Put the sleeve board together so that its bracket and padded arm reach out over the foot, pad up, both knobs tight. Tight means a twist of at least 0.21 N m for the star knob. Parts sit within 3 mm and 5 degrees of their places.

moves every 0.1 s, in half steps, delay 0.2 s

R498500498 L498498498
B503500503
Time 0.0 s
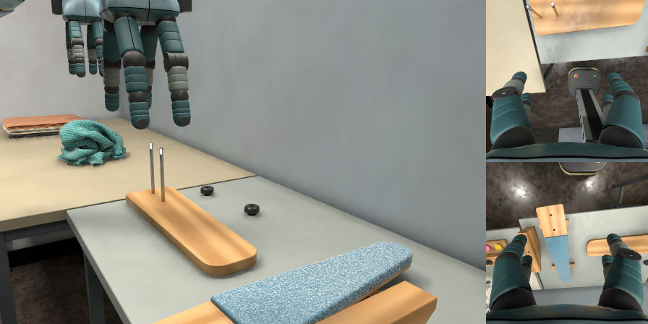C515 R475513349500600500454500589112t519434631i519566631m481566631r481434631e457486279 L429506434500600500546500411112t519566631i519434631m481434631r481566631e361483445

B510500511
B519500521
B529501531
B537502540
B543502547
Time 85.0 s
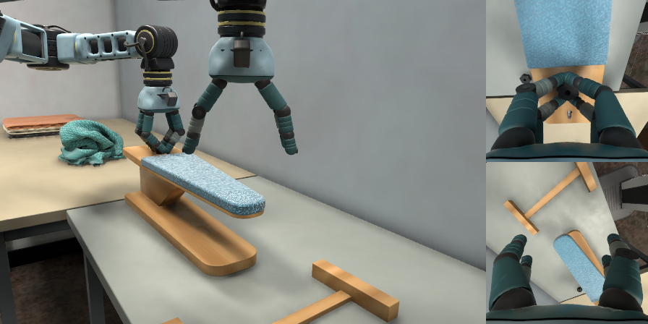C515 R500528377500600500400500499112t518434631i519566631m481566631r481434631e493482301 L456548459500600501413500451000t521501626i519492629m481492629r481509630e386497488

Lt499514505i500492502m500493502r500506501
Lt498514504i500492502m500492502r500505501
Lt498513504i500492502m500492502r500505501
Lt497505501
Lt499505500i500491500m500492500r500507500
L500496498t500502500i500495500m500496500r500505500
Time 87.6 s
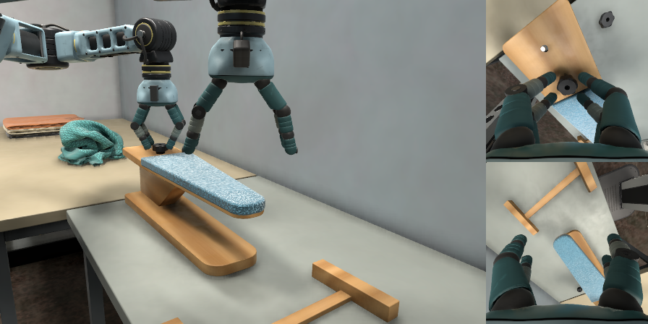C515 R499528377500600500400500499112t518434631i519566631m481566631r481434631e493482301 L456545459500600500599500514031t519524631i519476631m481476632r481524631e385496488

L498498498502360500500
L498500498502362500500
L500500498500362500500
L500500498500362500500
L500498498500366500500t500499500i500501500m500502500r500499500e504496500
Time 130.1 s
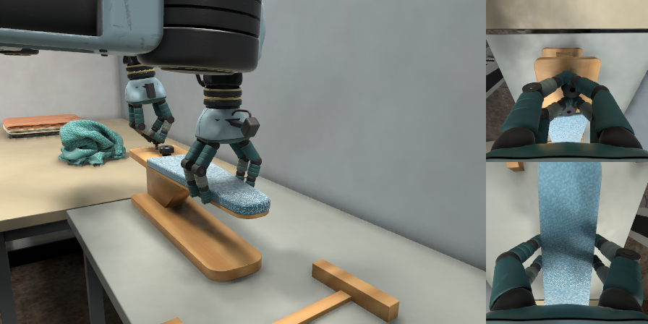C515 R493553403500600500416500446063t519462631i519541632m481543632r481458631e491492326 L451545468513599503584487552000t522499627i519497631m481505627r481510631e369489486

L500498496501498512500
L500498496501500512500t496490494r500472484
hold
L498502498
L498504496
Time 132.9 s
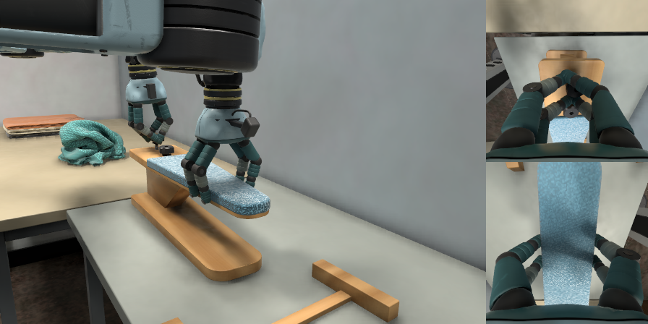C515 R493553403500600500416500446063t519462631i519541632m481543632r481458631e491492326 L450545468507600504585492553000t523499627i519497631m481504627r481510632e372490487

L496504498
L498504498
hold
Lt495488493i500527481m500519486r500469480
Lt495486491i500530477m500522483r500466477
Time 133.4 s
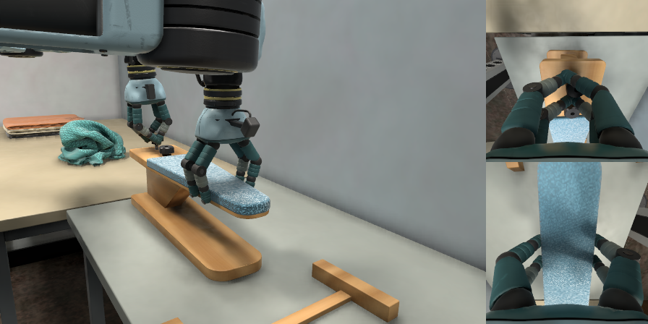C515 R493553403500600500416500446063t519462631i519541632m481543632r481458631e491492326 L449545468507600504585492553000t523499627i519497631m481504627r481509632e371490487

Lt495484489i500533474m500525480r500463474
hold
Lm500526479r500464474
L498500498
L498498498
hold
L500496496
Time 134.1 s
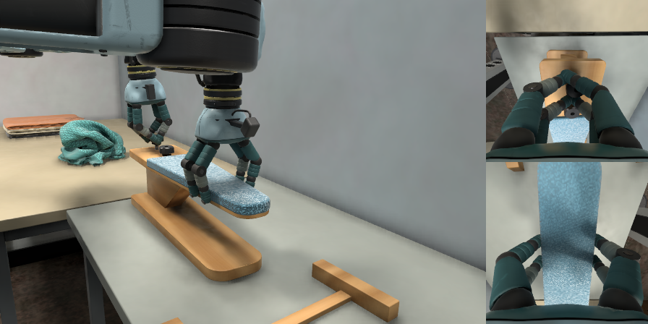C515 R493553403500600500416500446063t519462631i519541632m481543632r481458631e491492326 L449545468508600504585492553000t524499627i519498630m481504627r481509631e371490487

L500498496t495489493i500526481m500520486r500470481
L500500496t495490495i500524484m500517489r500473484
L500502496
Lm500518488
L498502498r500472483
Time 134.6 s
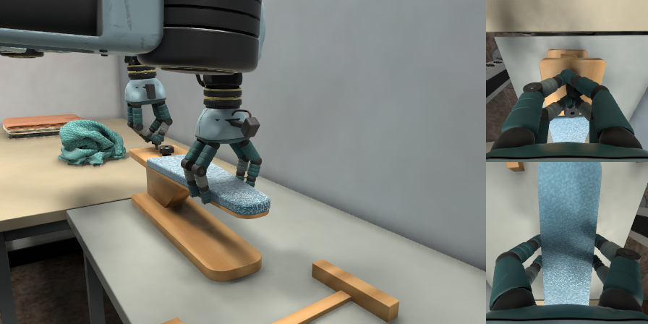C515 R493553403500600500416500446063t519462631i519541632m481543632r481458631e491492326 L449545468507600504585492553000t524499627i519498631m481504627r481509632e372490487

hold
L498500498
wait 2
L498500498
L498502496502500498500
L498504496504500496500
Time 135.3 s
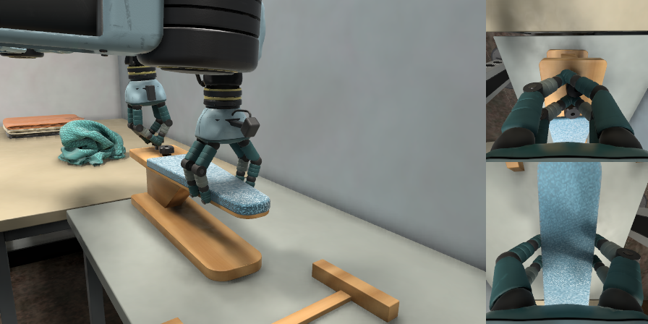C515 R493553403500600500416500446063t519462631i519541632m481543632r481458631e491492326 L449545467507600504585492553000t524499628i519498631m481504627r481509632e372490487

L498504496
L498502498504500498500
hold
hold
hold
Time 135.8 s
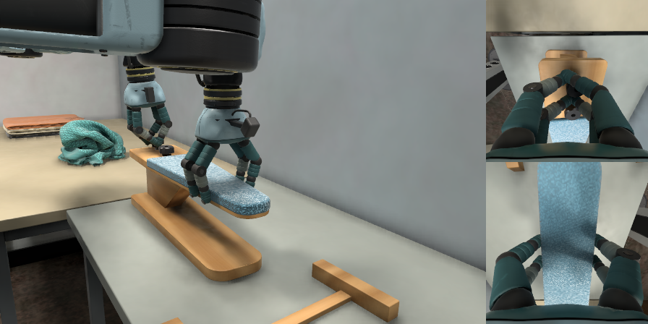C515 R493553403500600500416500446063t519462631i519541632m481543632r481458631e491492326 L449546467509599506584489552000t524499628i519498631m481504627r481509632e371490487

L498498496t496491494i500522485m500516490r500474485
L494498496t496498498i500511493m500505497r500484492
L492498494t497507502i500498499m500491503r500496498
L488496495t497510503i500493500m500487503r500500499
L490492496m500488503
L492490496t498508503r500501500
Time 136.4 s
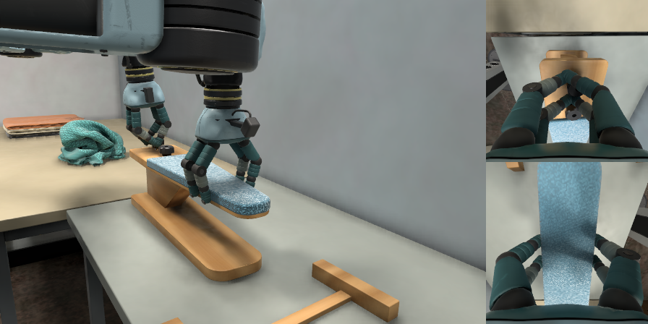C515 R493553403500600500416500446063t519462631i519541632m481543632r481458631e491492326 L449546467509599506584489552000t523500627i519496631m481502628r481509632e371490487

Lt498507503m500497501
hold
L498494498t497506502r500498499
Lt497505502
Lt497505501
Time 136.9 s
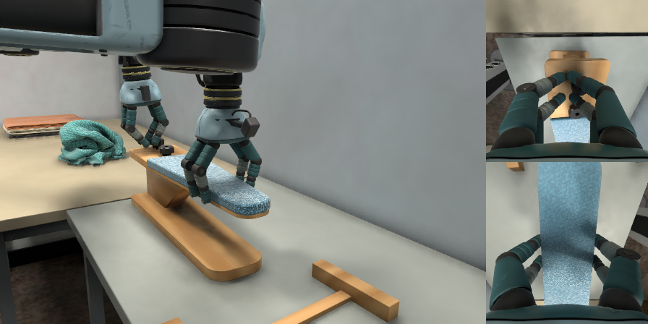C515 R493553403500600500416500446063t519462631i519541632m481543632r481458631e491492326 L447545467509599506584489552002t521508631i519490631m481490631r481511632e370489486

Lt496504501r500498499
L500496500t496504501
L500488500
L502482502498498502500t496506501i500498500m500498500r500500499
L504478502496496506500t495507502
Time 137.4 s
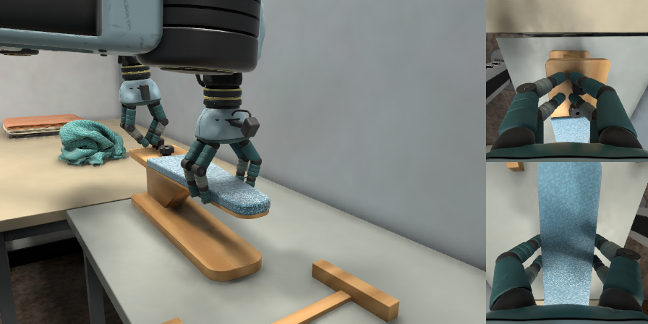C515 R493553403500600500416500446063t519462631i519541632m481543632r481458631e491492326 L447545466509599506584489552003t520510631i519490631m481490631r481511631e369489486

L510482504494494510500t498512500i500491500m500492500r500508499
L518488509491492514500t499511500i500492500r500511500
L523494511491484514500t499515499i500489500m500489500r500517500
L525500513494474508500t500512499r500518501
L520502509496452504500t502503500r500509501
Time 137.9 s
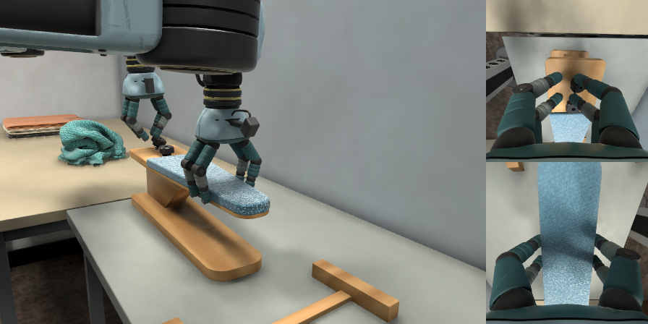C515 R493553403500600500416500446063t519462631i519541632m481543632r481458631e491492326 L448541468504600503583495555019t516519631i519484631m481484631r481511629e373490487

L510500504500424500500t503496500r500501501
L504498500500400500500t502494500
L500498498500386500500t501496500r500497501
L498498498500382500500
L498500498500382500500r500499500
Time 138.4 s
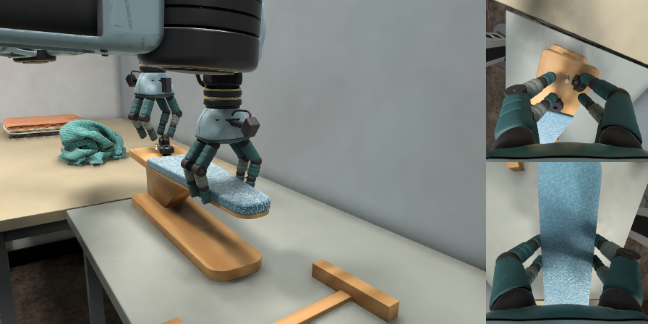C515 R493553403500600500416500446063t519462631i519541632m481543632r481458631e491492326 L452542470500600500555500584032t518526631i519477631m481477631r481525631e378493488

L496502498500382500500
L498502498500380500500
L498502498500402502500
L500500498500438500500
hold
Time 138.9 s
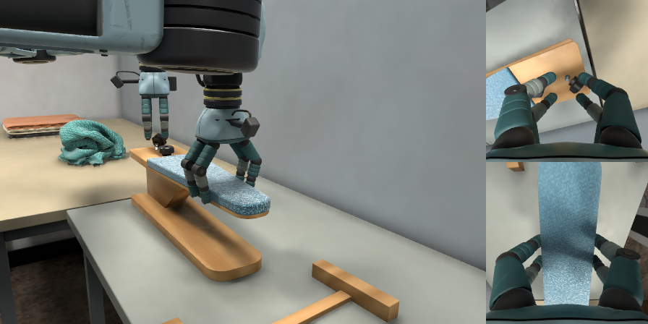C515 R493553403500600500416500446063t519462631i519541632m481543632r481458631e491492326 L452542470500600500472500596031t518524631i519477631m481477631r481523631e378493488

L498498498
hold
hold
L500488498
L500478498500502500500t500502500i500498500m500498500r500502500
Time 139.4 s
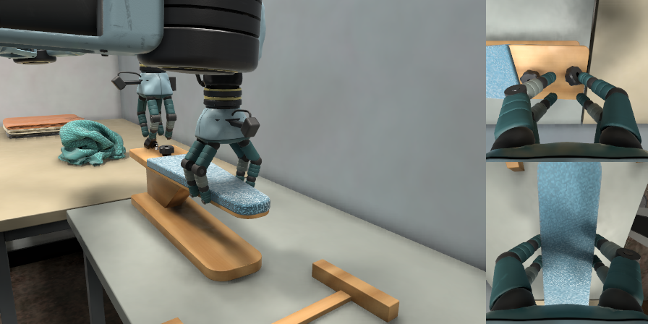C515 R493553403500600500416500446063t519462631i519541632m481543632r481458631e491492326 L452542470500600500447500585031t518524631i519477631m481477631r481523631e378493488

L500468498500516500500
L498464498500536500500t500505500i500495500m500495500r500505500
L496472498500572500500
L496484496500604500500
L498492496500626500500r500502500
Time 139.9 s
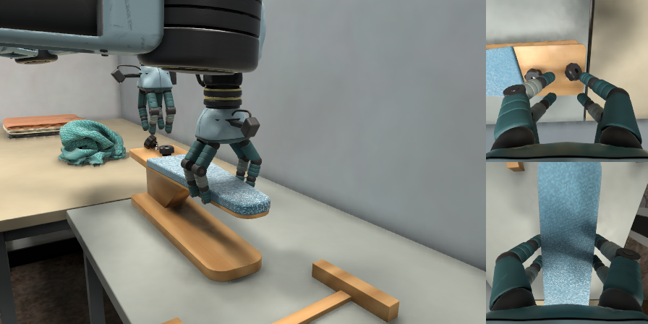C515 R493553403500600500416500446063t519462631i519541632m481543632r481458631e491492326 L452537470500600500454500589035t518526631i519474631m481474631r481525631e378493488

L498498498500634502500i500499500
L498498498502638500500
L498498498502638500500
L498498498502638500500
L498498498500638500500
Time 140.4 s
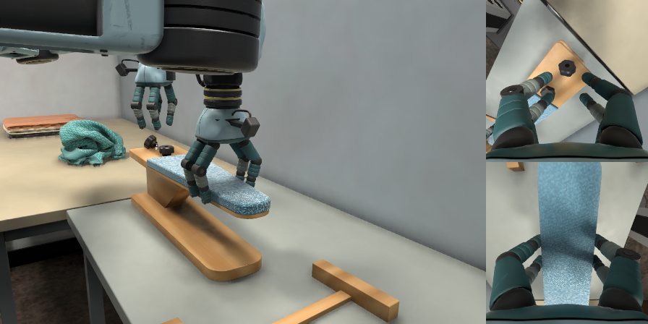C515 R493553403500600500416500446063t519462631i519541632m481543632r481458631e491492326 L452535470500600500537500593041t518529631i519471631m481471631r481529631e379493488

L498498498500638500500
L498498498500638500500
L498500498500638500500
L498500498500638500500
L498498498500638498500
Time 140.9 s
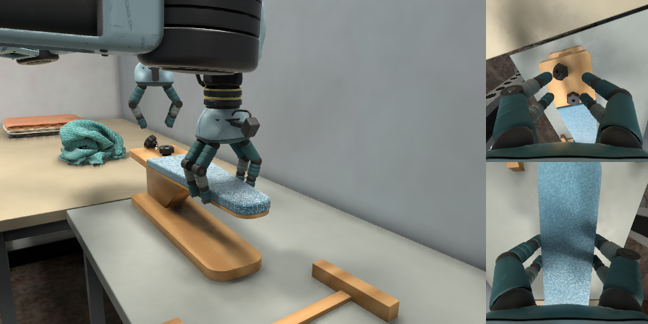C515 R493553403500600500416500446063t519462631i519541632m481543632r481458631e491492326 L452535470500600500598500518042t518529631i519471631m481471631r481529631e379493488

L498498498500638498500
L498498498500638498500
L498498498502640500500
L500498496502640500500
L500498496500632500500
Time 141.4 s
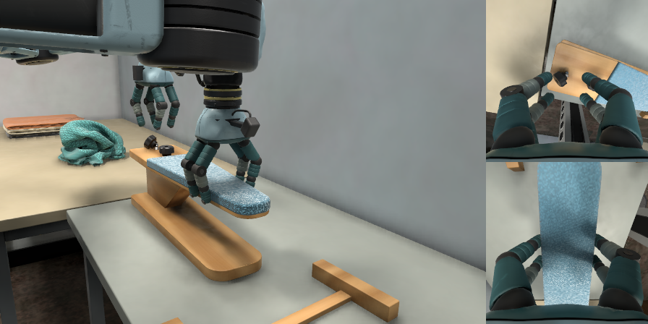C515 R493553403500600500416500446063t519462631i519541632m481543632r481458631e491492326 L452535470500600500567500426042t518529631i519471631m481471631r481529631e379493488

L498498498500592500500
L498498498500550500500
hold
hold
hold
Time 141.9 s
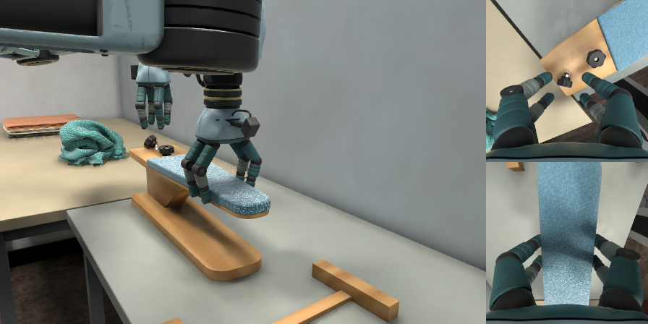C515 R493553403500600500416500446063t519462631i519541632m481543632r481458631e491492326 L452535470500600500494500400042t518529631i519471631m481471631r481529631e379494488

hold
L492502500497500486500
L488504501491500474500
L482506503488500463500
L482504505488500459500e397434473
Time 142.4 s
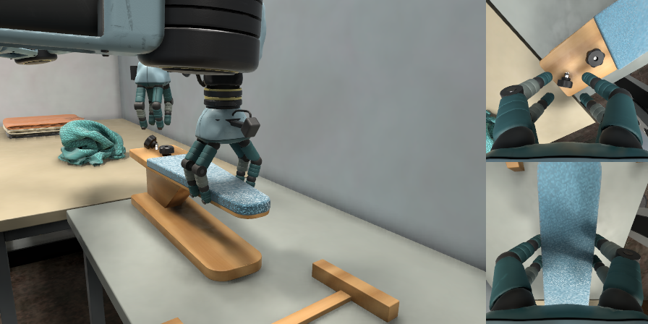C515 R493553403500600500416500446063t519462631i519541632m481543632r481458631e491492326 L452536470504600499491500400042t518529631i519471631m481471631r481529631e378493488

L482504505488500459500
L484504505486498457500
L482506505486498457500
L482506505486498457500
L482506505488500457500
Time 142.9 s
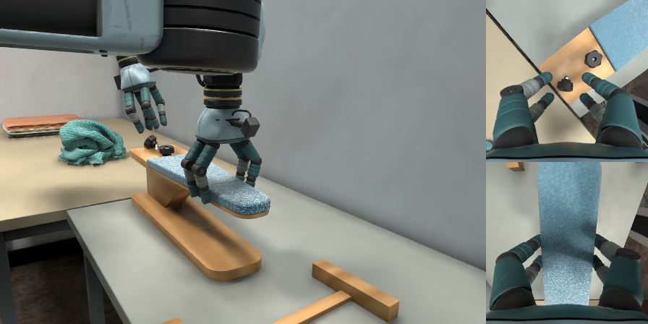C515 R493553403500600500416500446063t519462631i519541632m481543632r481458631e491492326 L449537471532594491490494401042t518529631i519471631m481471631r481529631e357480482

L484506505488500457500
L484506505488500457500
L482506505488500459500
L482506503488500459500
L482508505488498459500
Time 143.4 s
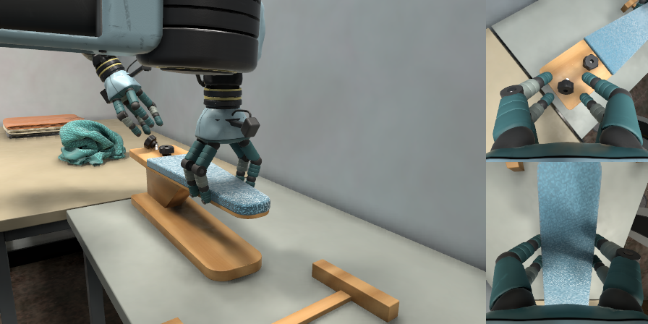C515 R493553403500600500416500446063t519462631i519541632m481543632r481458631e491492326 L447538472559579483488488401042t518529631i519471631m481471631r481529631e343473471

L482508505488498459500
L484508503488500461500
L490506502491500472500
hold
hold
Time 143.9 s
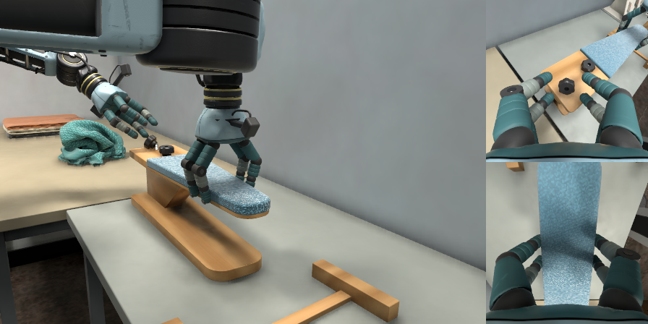C515 R493553403500600500416500446063t519462631i519541632m481543632r481458631e491492326 L443540473579557478484484403042t518529631i519471631m481471631r481529631e332481463

hold
hold
L510502495t500499500i500501500m500502500r500499500
L520506491t500496499i500507499m500507498r500493499
L529512489t501500500i500501500m500501500r500499500
L529514489t500496500i500506499m500506499r500494499
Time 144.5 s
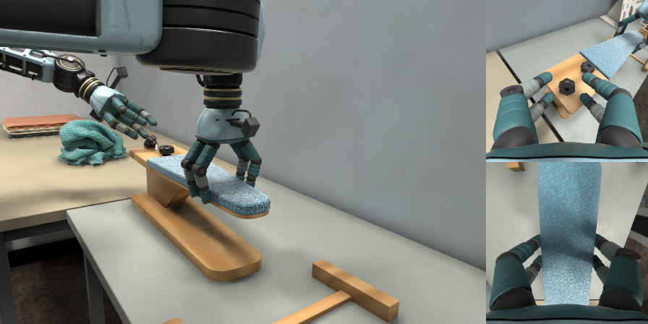C515 R493553403500600500416500446063t519462631i519541632m481543632r481458631e491492326 L444540473581554477484483403041t518529631i519471631m481471631r481529631e331485461

L522512491t500500501i500498501m500498501r500502501
L516510493
L510504495
Lt500501500i500499500m500498500r500501500
hold
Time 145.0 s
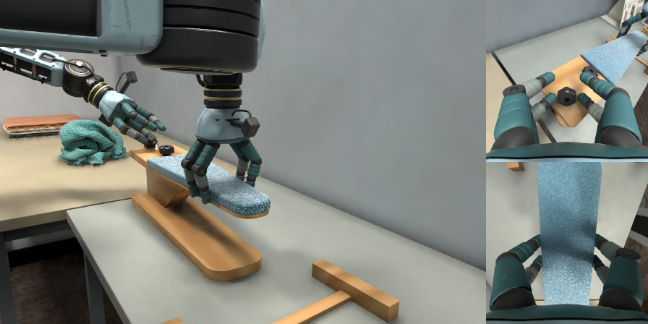C515 R493553403500600500416500446063t519462631i519541632m481543632r481458631e491492326 L449543472581554477484483403036t519526631i519474631m481475631r481526631e335485467

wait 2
L498500500
L498502500t500494500i500505500m500505500r500495500
hold
Lt500494500i500505500m500505500r500495500
Lt500494500i500505500m500505500r500495500
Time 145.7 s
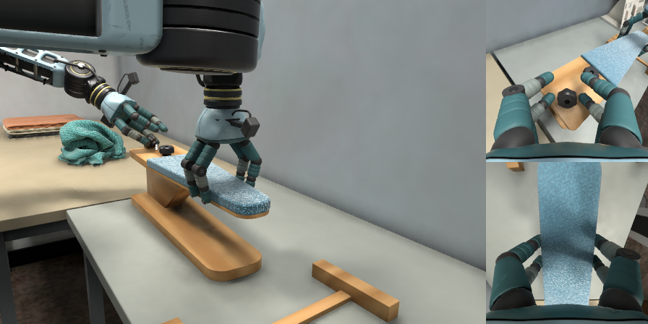C515 R493553403500600500416500446063t519462631i519541632m481543632r481458631e491492326 L450543472581554477484483403036t519526631i519474631m481473631r481526631e336485467

Lt500494500i500505500m500501500r500499500
Lt500494500i500505500
Lt500494500i500505500
Lt500494500i500505500
Lt500494500i500505500
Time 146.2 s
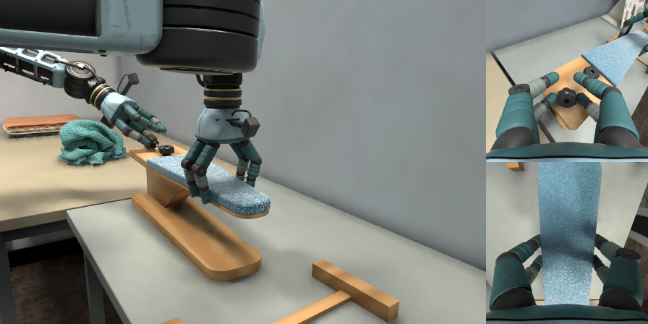C515 R493553403500600500416500446063t519462631i519541632m481543632r481458631e491492326 L450544472581554477484483403018t519516631i519482631m481477632r481523632e336485467

Lt500494500i500505500
Lt500494500i500505500
Li500505500
Li500505500
Li500505500
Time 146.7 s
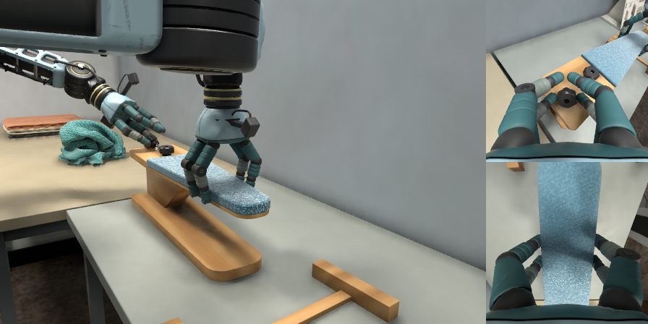C515 R493553403500600500416500446063t519462631i519541632m481543632r481458631e491492326 L450544472581554477484483403002t519507631i519489631m481477631r481523632e336485467

Lt500497499i500504499m500505499r500495499
Lt500493497i500508496m500510497r500490497
Lt500491495i500512493m500514495r500486495
hold
Lt500492496i500511494m500513496r500487496
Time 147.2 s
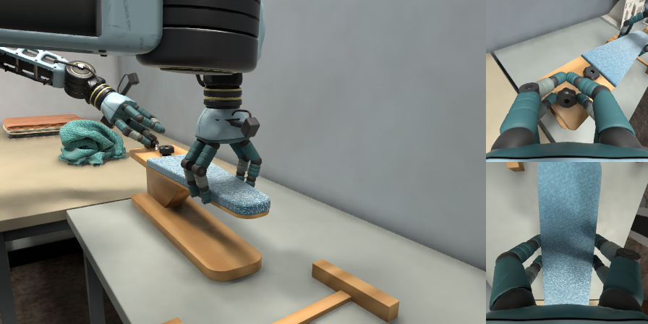C515 R493553403500600500416500446063t519462631i519541632m481543632r481458631e491492326 L450544472581554477484483403000t519504631i519492631m481478631r481522631e336485467

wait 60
L496490498
L494484500500500502500
L496480500501494512500
L500482500501486524500
L506486496500480534500
